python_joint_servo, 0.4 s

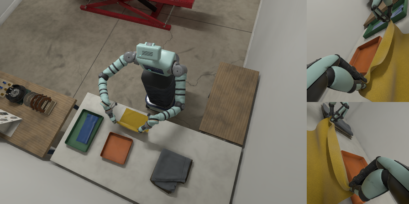R joints 69 55 -44 85 91 -56 13, 667 -168 108, 19 16 -97, 74 62 25, 0, tips 11 32 102, 17 34 102, 4 34 103. L joints 65 30 -22 84 73 -80 22, 668 80 118, 19 -15 -97, -75 62 -24, 0, tips 12 -35 105, 19 -38 104, 5 -40 106. Torso joints 172. Base. Camera 856 421 1580, -30 -21 -93, -35 93 -10
right.servo_j([1.208, 0.968, -0.772, 1.486, 1.589, -0.973, 0.227])
right.gripper.move(0.000)
right.move_thumb(0.011, 0.032, 0.102)
right.move_index(0.017, 0.034, 0.102)
right.move_middle(0.004, 0.034, 0.103)
left.servo_j([1.129, 0.525, -0.381, 1.464, 1.270, -1.397, 0.376])
left.gripper.move(0.000)
left.move_thumb(0.012, -0.035, 0.105)
left.move_index(0.019, -0.038, 0.104)
left.move_middle(0.005, -0.040, 0.106)
torso.move(0.172)
base.move(0.000, 0.000, 0.000)

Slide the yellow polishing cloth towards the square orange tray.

right.servo_j([1.107, 1.039, -0.734, 1.666, 1.512, -0.886, 0.282])
right.move_thumb(0.017, 0.057, 0.089)
right.move_index(0.015, 0.018, 0.092)
right.move_middle(0.005, 0.027, 0.098)
left.servo_j([1.007, 0.555, -0.344, 1.651, 1.251, -1.373, 0.391])
left.move_thumb(0.015, -0.052, 0.098)
left.move_index(0.016, -0.028, 0.099)
left.move_middle(0.004, -0.033, 0.102)
